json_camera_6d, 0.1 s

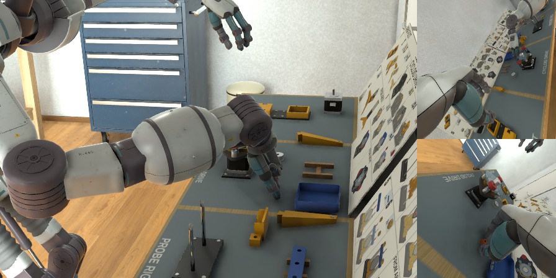R 161 116 1487, 38 87 31, 12 -38 92, 11, tips 22 36 153, 23 81 155, 9 54 92. L 80 -289 1861, 37 86 35, -56 -9 82, 50, tips 22 -23 153, 33 -93 155, 9 -93 155. Base. Camera 691, -4 -93 -37
{"right": {"position": [0.161, 0.116, 1.487], "rotation": [-0.918, 0.311, 0.247, 0.119, -0.377, 0.919], "gripper": 0.011, "thumb": [0.022, 0.036, 0.153], "index": [0.023, 0.081, 0.155], "middle": [0.009, 0.054, 0.092]}, "left": {"position": [0.080, -0.289, 1.861], "rotation": [-0.741, 0.496, -0.452, -0.562, -0.091, 0.822], "gripper": 0.050, "thumb": [0.022, -0.023, 0.153], "index": [0.033, -0.093, 0.155], "middle": [0.009, -0.093, 0.155]}, "base": [0.000, 0.000, 0.000]}

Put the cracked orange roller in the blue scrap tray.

{"right": {"position": [0.161, 0.120, 1.489], "rotation": [-0.918, 0.312, 0.247, 0.119, -0.377, 0.919], "gripper": 0.012, "thumb": [0.022, 0.035, 0.153], "index": [0.023, 0.080, 0.155], "middle": [0.008, 0.054, 0.093]}, "left": {"position": [0.080, -0.289, 1.861], "rotation": [-0.741, 0.496, -0.453, -0.563, -0.091, 0.822], "gripper": 0.050, "thumb": [0.022, -0.023, 0.153], "index": [0.033, -0.092, 0.154], "middle": [0.009, -0.093, 0.154]}, "base": [0.000, 0.000, 0.000]}
